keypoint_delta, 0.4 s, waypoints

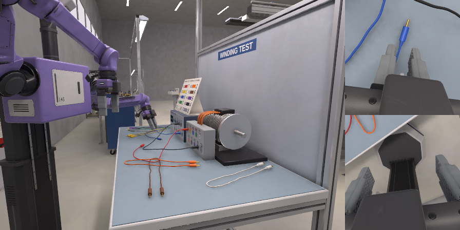R -251 92 763, 0 100 0, -14 0 -99, 94. L -125 269 1285, 39 88 -26, -55 0 -84, 22. Base. Camera 351, 0 14 99, 100 1 0

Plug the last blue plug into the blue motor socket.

R500500500 L530565487492496488501496481 B500500500
